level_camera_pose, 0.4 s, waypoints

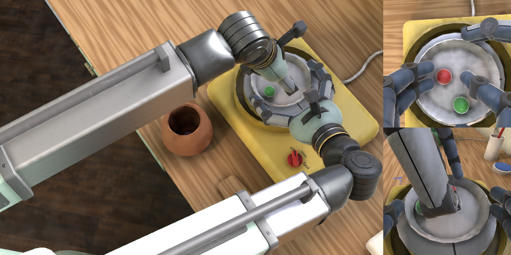R 87 997 509, -38 38 85, 89 -9 44, 103, tips 0 -61 145, 12 59 147, -12 60 146. L 78 989 538, 28 92 27, 49 10 -87, 30, tips 0 24 145, 12 -23 146, -12 -23 146. Camera 1110, -8 91 40, 100 9 0
R522749377462538585589491544103t500500500i500500500m500500500 L520747384528592527549510413030t500500500i500500500m500500500

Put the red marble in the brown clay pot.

R522749377463538585589490544101t500500501m500499500 L520749385529592526549509414030
